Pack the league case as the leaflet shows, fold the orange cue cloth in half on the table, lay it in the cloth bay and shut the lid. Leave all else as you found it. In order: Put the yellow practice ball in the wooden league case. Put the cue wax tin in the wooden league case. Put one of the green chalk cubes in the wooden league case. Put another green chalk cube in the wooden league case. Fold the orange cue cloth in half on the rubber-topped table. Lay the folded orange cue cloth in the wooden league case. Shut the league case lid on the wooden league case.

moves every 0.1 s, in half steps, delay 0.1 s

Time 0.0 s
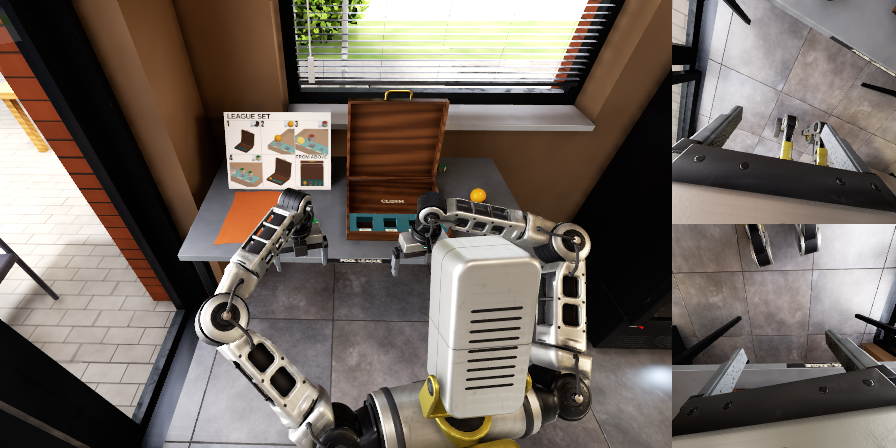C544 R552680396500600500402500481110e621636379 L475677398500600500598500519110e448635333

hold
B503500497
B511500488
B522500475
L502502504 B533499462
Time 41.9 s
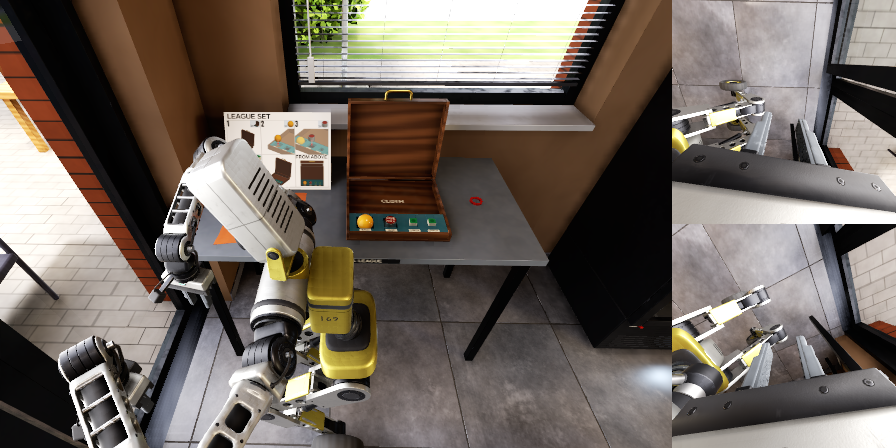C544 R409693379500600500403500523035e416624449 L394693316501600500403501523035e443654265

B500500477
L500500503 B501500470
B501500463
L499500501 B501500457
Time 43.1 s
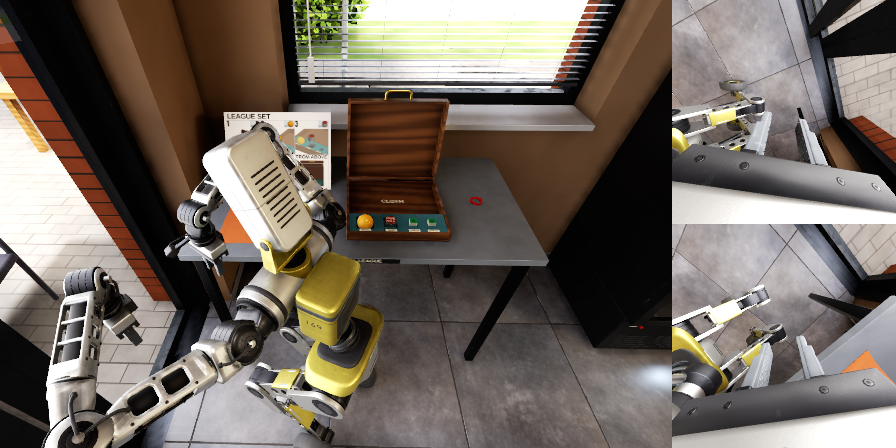C544 R412693409500600500421500561035e447624470 L373693357500600500421500561035e395653291

B500500419
B500500418
B500500417
B500500417
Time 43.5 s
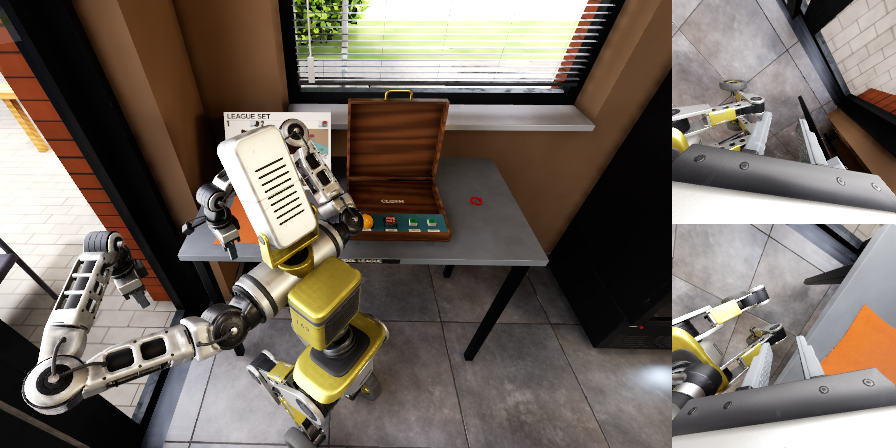C544 R419693425500600500438500579035e469624475 L368693385500600500438501578035e374653315

B500500418
B500500420
B500500422
B500500425
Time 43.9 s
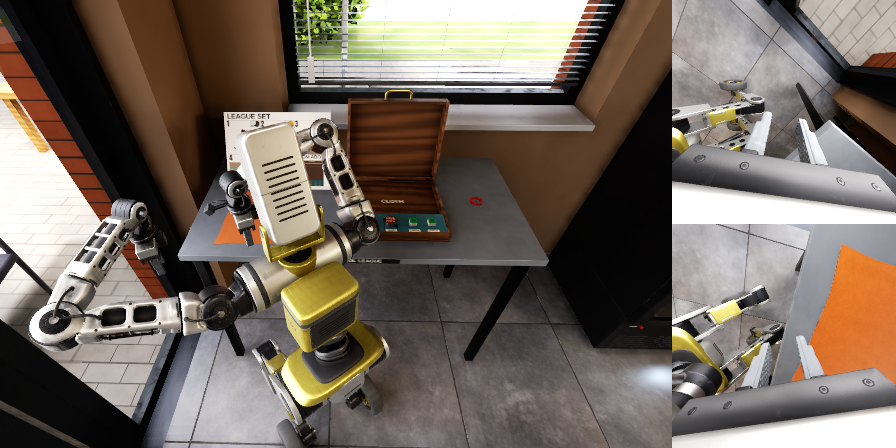C544 R430693438500600500460500591035e491624475 L371693412500600500459501591035e359653343

B500500429
B500500433
B500500437
B500500443
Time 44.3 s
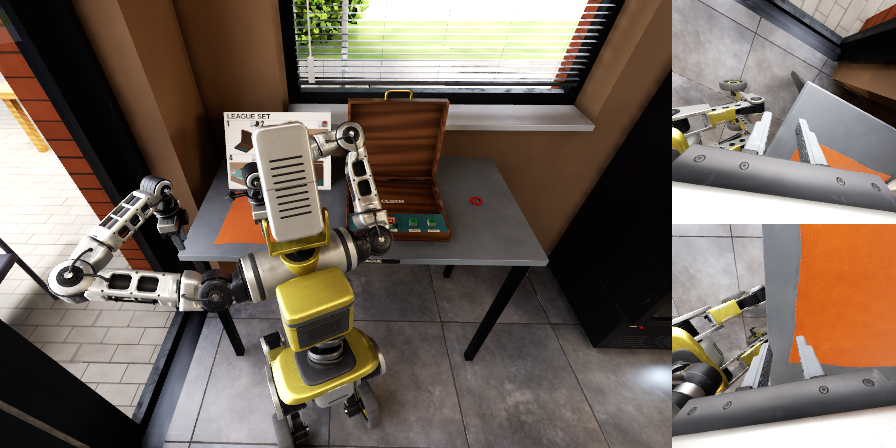C544 R441693447500600500478500598035e510624470 L378693433500600499478501598035e352653370

R499500499 B500500449
L500500497 B500500455
B500500461
B500500468
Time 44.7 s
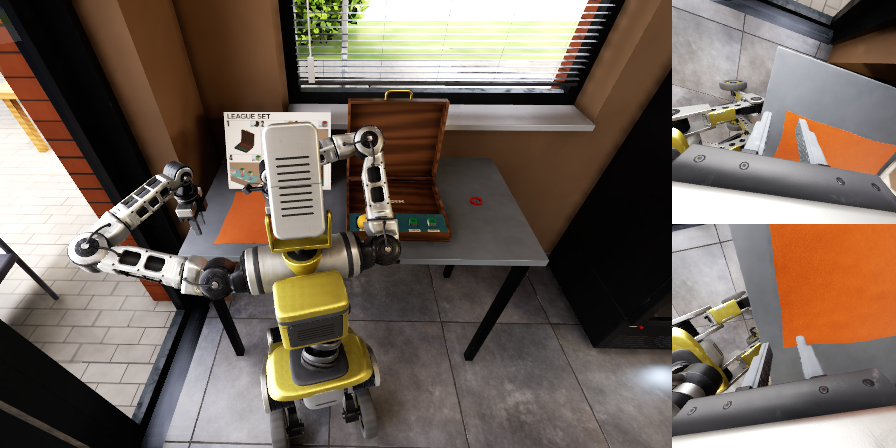C544 R452693452500600500495500600035e522624464 L387693449500600499495501600035e351653391

B500500475
B500500483
L499500499 B500500490
hold
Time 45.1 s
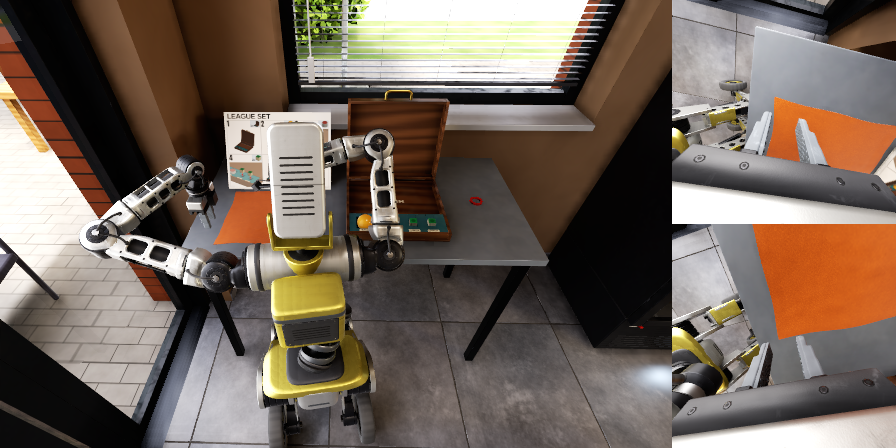C544 R458693455500600500504500600035e528624461 L393693457500600500504500600035e352653401

hold
hold
hold
R504524496500500500497 L504524496500500500497
R507550493503498500495 L508550491503498500495
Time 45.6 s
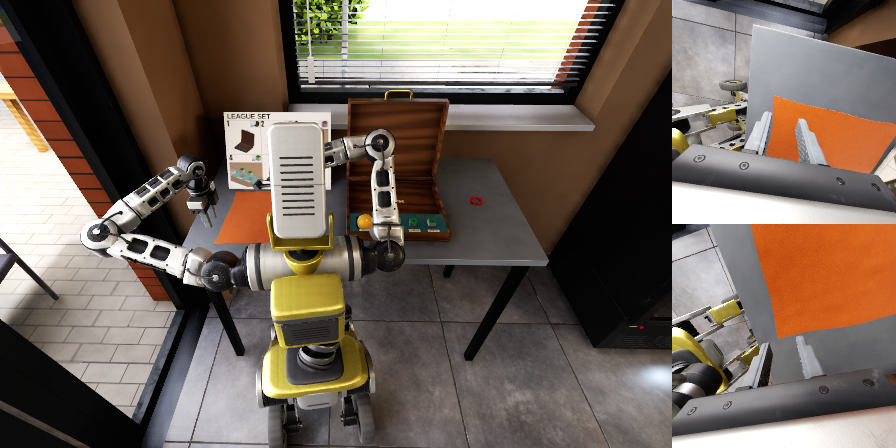C544 R458693455500600500505500600035e529624460 L394693458500600500505500600035e352654401

R508568491 L509570487
R508574488 L511574485503498500500
R507566493 L508566491
R503550497501498501500 L503550497
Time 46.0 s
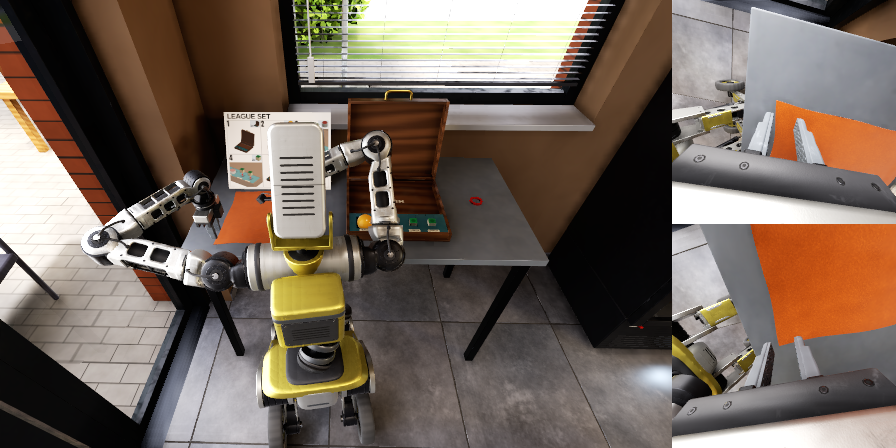C544 R460707453500600501504499600030e527627463 L396707455500600501504499600030e350660399

R500530500 L500530497
R500516500500500500500 L500514500
R500506503 L502506504
R502504507500500500491 L500504508500500500492
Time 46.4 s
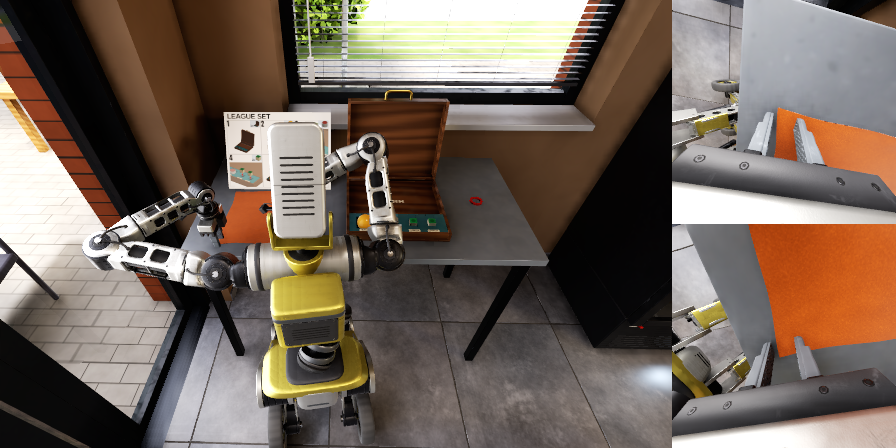C544 R460714452500600502504498600030e525629465 L396714455500600502503498600030e349663399

R502504510 L500504511
R500504508499500499491 L500504511500500500483
R500504511 L499504510
R502504510500500500494 L500504508499500499494
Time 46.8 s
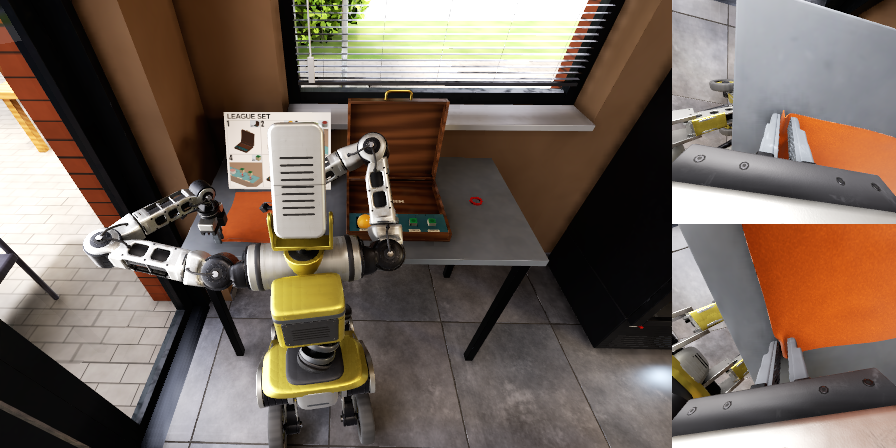C544 R460714454500600502504498600011e525629465 L396714456500600502503498600012e349662401

R502504513500500500494 L499504510500500500494
R502504510 L500504508500500500495
R502504510 L500504508
R502502507 L499502507
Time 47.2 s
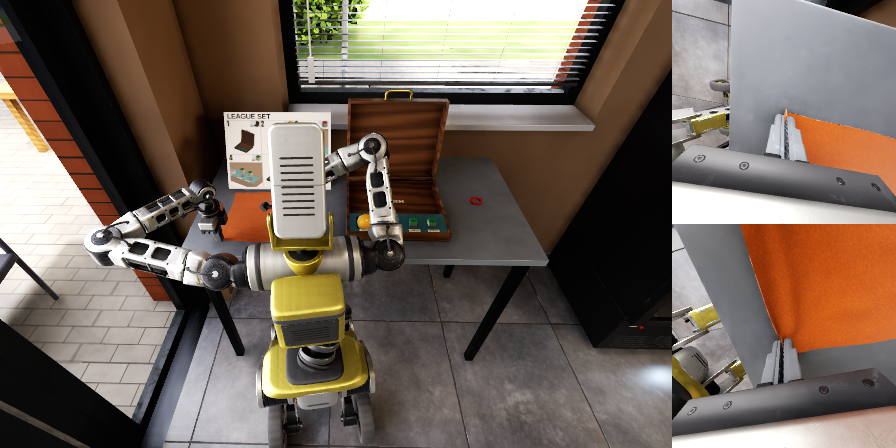C544 R460714455499600502503499600003e525630465 L396714458500600502503498600002e350661402

R502494510499500499500e503496497 L497494509499500501500
R503484511 L499484510497500500500
R502472513 L501470514
R501464514 L501464514
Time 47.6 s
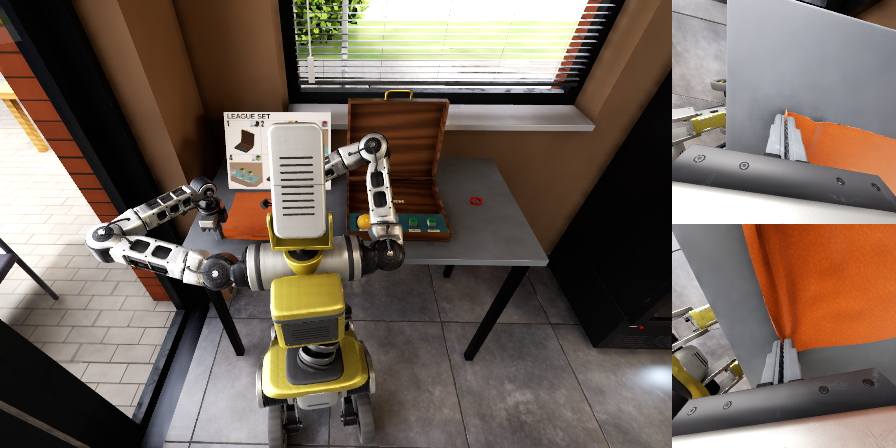C544 R460713457500600501503499600003e526629465 L396713459500600500503500600002e350659403

R500476511 L500476511
hold
hold
hold
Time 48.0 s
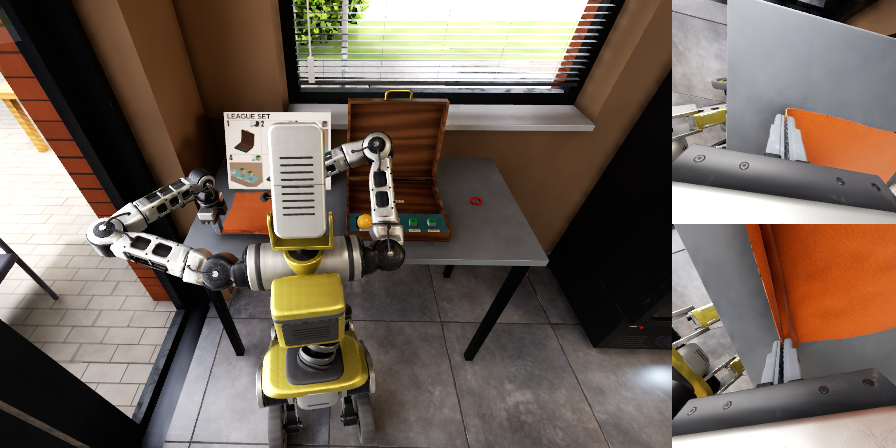C544 R461708459500600501503499600003e528629465 L396708461500600500503500600002e351657405

hold
hold
R502476521 L501476520
R502450545 L502452545
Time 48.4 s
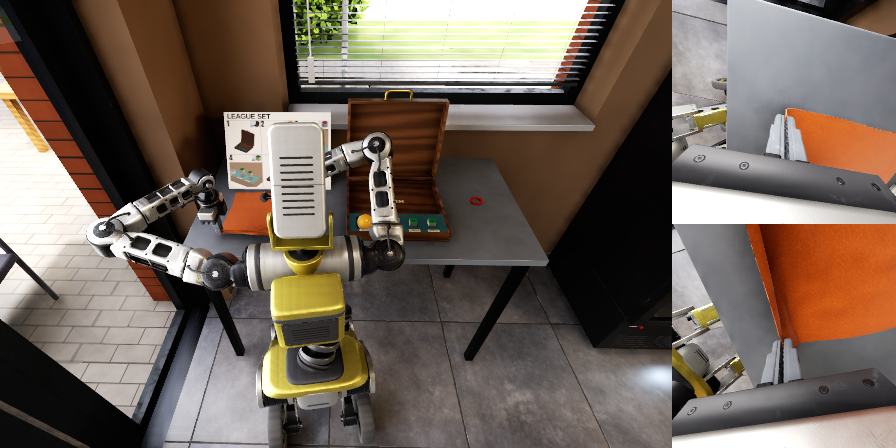C544 R461707459500600501503499600003e528629465 L396707462500600500503500600002e351657405

R504438564 L502438565
R504440575 L503440576
R505450586 L505448586
R505464595e496512510 L505464595
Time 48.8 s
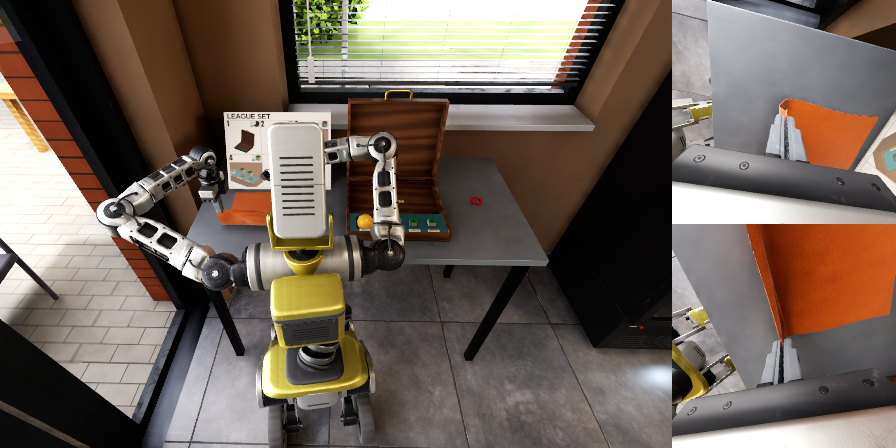C544 R461694474500600501503499600003e532629465 L397694476500600500503500600002e356648415

R505484600e488518513 L504484599
R505502597500500500500e482528519 L504502599
R505522589e480534522 L503522590
R503536579 L503536579
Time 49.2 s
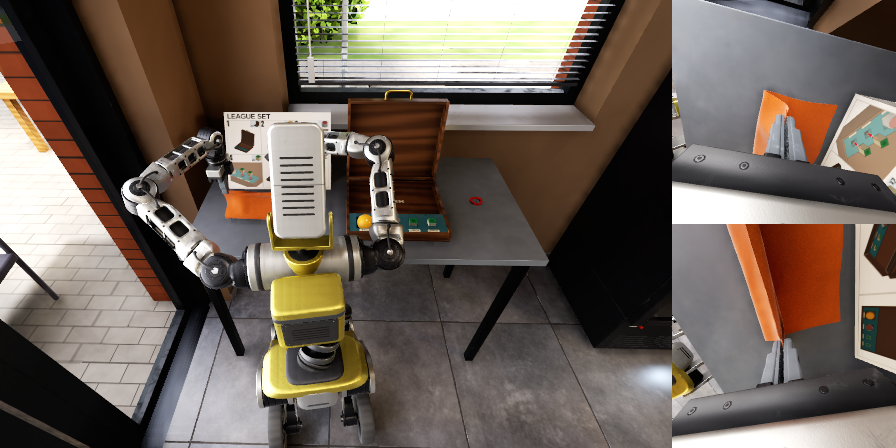C544 R462692495500600500503500600003e530633468 L398692498501600499503501600002e367643430

R503548568 L500548568
R504556561 L501556561
R503556549 L502556548e527520539
R500550538 L500550538
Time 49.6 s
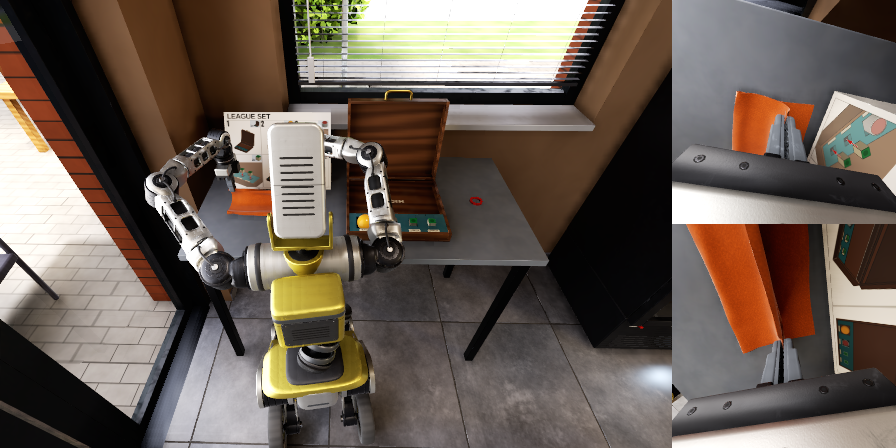C544 R463702510500600500503500600003e526642473 L398702512501600500503500600002e375648443

R501544528 L498544528
R501540523 L499540524
R501524514 L501524514
R500508506500500500511 L500508506500500500512
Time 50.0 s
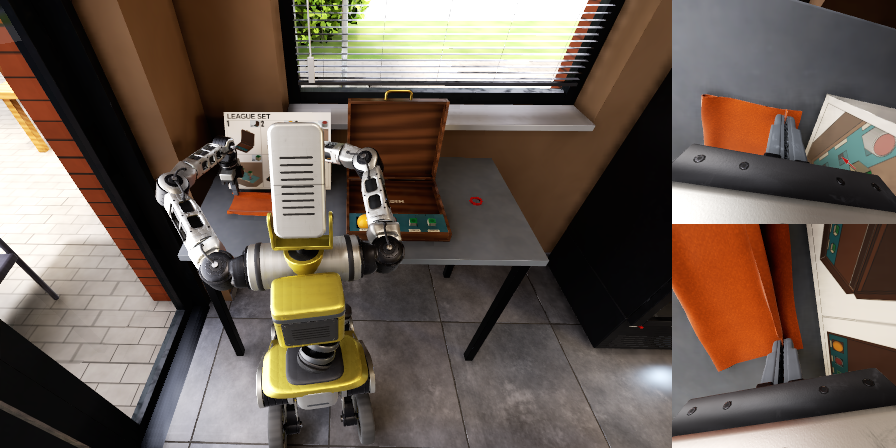C544 R463711516500600500503500600003e523648476 L398711518500600500503500600002e379652448

R500500506 L499500504
R500502508501500499514 L500502508500500500520
R499502516504500498500 L501500517504502501500
R499500524506500500506 L501500525507500501506
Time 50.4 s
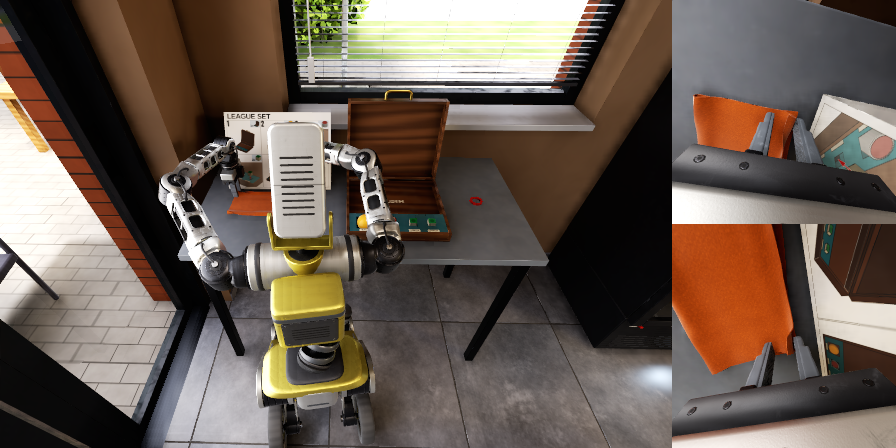C544 R463712517500600501503499600028e522650476 L398712520500600500503500600028e380653450

R503498532510500501500 L503498532508500500500
R503492532511500500500 L503492532511500500500
R499462513508500500500 L500462511
R498436485 L499436483
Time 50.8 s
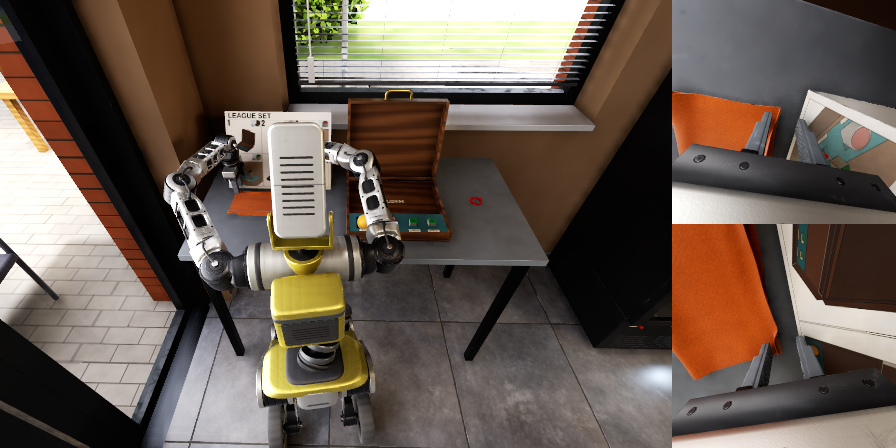C544 R463710523500600507503493600034e521650476 L399710526500600507503493600034e382654452

R499436445497500500500 L496436445499500499500
R497456412492500500500e530450479 L495456414494500500500e450464440
R493472396492500500500 L495474397492500500500e444470431
R495484394492502500500 L496484393492500500500
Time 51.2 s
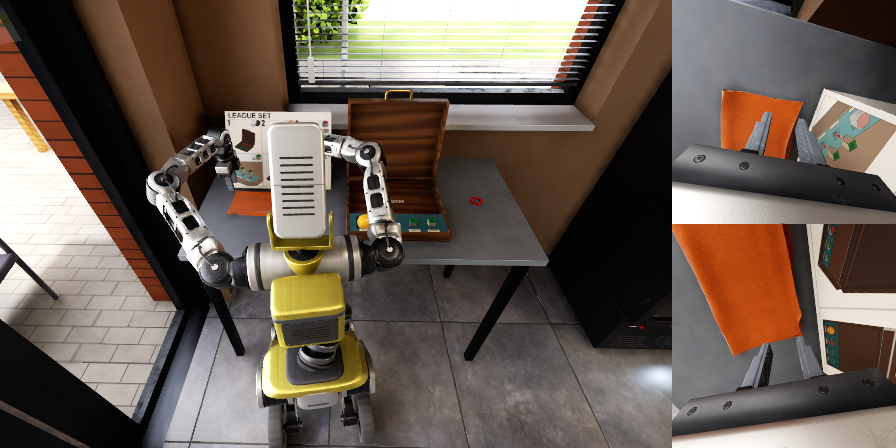C544 R462698510500600505503495600034e525641473 L398698512500600505504495600034e376647443

R497492410492502500500 L495492408492500500500
R497494432 L496496431492500500500
R499500463 L500500462
R499504486497500500500 L499504486
